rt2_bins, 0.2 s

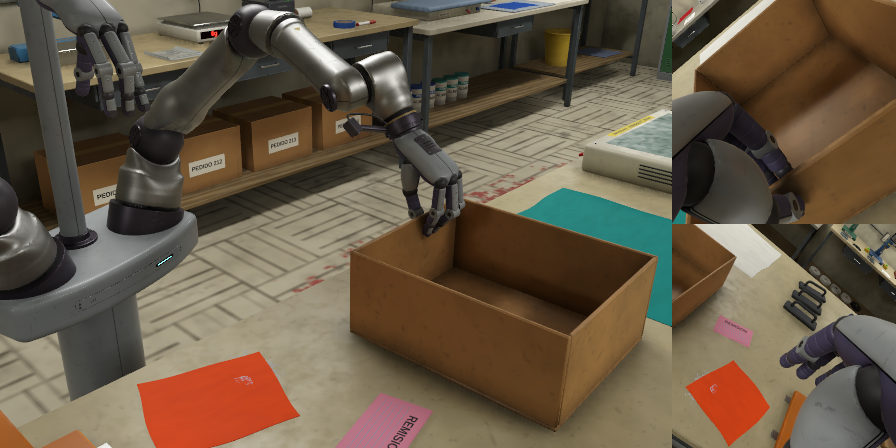R 395 -243 377, 0 0 -100, 98 -22 0, 106, tips 16 -12 136, 28 115 137, 5 116 138, -18 116 134. L 694 114 119, -1 0 -100, -98 22 1, 1, tips 17 -42 137, 23 -60 138, 5 -60 137, -13 -61 133. Camera 1109 -880 608, -46 78 -42, 86 51 0

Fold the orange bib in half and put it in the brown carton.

0 128 128 128 128 128 128 0 128 128 128 128 128 128 128 128 128 128 128 128 115 124 128 128 128 133 255 128 128 128 128 128 128 128 128 128 128 128 128
